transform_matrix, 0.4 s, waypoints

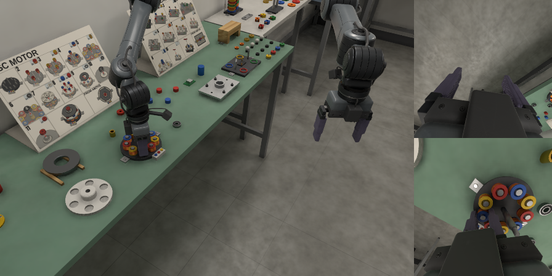R 427 -375 33, 0 0 -100, -96 -30 0, 27. L 570 169 228, 0 0 -100, 0 -100 0, 94. Base. Camera 1244 -185 788, -76 2 -65, 0 100 3
right matrix: 0.297 -0.955 0.003 0.427 -0.955 -0.297 0.004 -0.375 -0.003 -0.004 -1.000 0.033; gripper: 0.027
left matrix: 1.000 0.000 0.000 0.570 0.000 -1.000 0.000 0.169 0.000 0.000 -1.000 0.228; gripper: 0.094
base: 0.000 0.000 0.000

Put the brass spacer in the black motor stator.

right matrix: 0.296 -0.955 0.001 0.426 -0.955 -0.296 0.001 -0.376 -0.001 -0.001 -1.000 0.035; gripper: 0.042
